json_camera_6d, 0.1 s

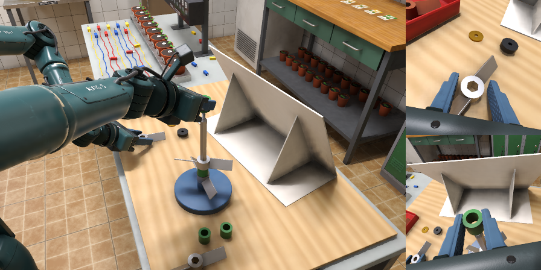R 1 -68 654, 55 -3 84, 77 40 -49, 25. L -184 8 977, 56 7 82, 72 44 -53, 44. Camera 656, 0 -77 -63
{"right": {"position": [0.001, -0.068, 0.654], "rotation": [0.322, -0.915, -0.245, 0.774, 0.403, -0.488], "gripper": 0.025}, "left": {"position": [-0.184, 0.008, 0.977], "rotation": [0.401, -0.895, -0.194, 0.722, 0.439, -0.534], "gripper": 0.044}}

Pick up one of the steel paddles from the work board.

{"right": {"position": [0.001, -0.063, 0.658], "rotation": [0.322, -0.914, -0.245, 0.774, 0.403, -0.489], "gripper": 0.000}, "left": {"position": [-0.184, 0.008, 0.977], "rotation": [0.401, -0.895, -0.194, 0.722, 0.439, -0.535], "gripper": 0.044}}
